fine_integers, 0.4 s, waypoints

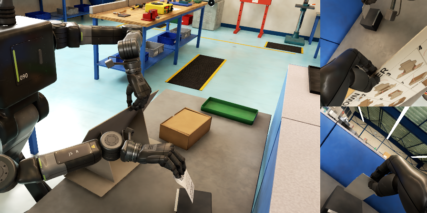R 654 -70 199, 71 14 -70, 68 13 72, 0, tips 15 41 123, 19 51 125, 4 51 125, -12 44 120, -28 49 110. L 399 136 256, -29 12 -95, -89 35 31, 0, tips 15 -36 123, 21 -49 125, 5 -49 124, -12 -47 122, -27 -48 109. Base. Camera 783 -768 776, -26 85 -46, 94 33 8
65398,-6976,19883,15983,19354,8235,0,1462,4117,12336,1935,5063,12538,401,5063,12547,-1153,4400,12019,-2783,4853,10957,39894,13644,25642,16593,-24296,-3897,0,1542,-3649,12346,2134,-4899,12517,491,-4866,12368,-1249,-4703,12207,-2681,-4828,10896,0,0,0

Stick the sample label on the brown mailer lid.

64417,-12040,22514,15983,19348,8243,0,1900,6710,11113,1936,3367,11735,473,4183,12105,-1177,4336,11957,-2777,4906,10958,39936,13717,25653,16578,-24324,-3901,0,1443,-6108,11306,1808,-2716,11328,503,-4459,12149,-1232,-4526,12107,-2692,-4830,10896,0,0,0
